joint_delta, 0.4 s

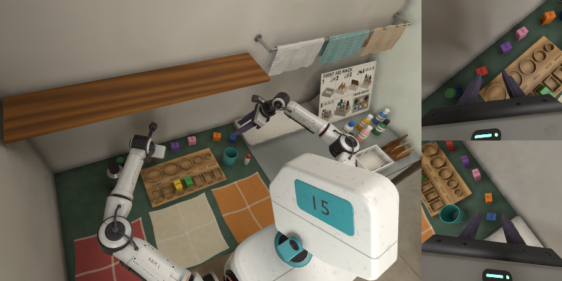R joints 97 47 -88 75 -78 69 -18, 637 -241 873, 35 36 -87, 71 -71 0, 57. L joints 101 35 -100 71 -80 63 0, 661 178 849, 37 -26 -89, -58 -82 1, 61. Torso joints 204. Base. Camera 39 354 1792, 50 -37 -79, -47 -88 12

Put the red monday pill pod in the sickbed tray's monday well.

R500500500499500500500500 L487471475460440447634497
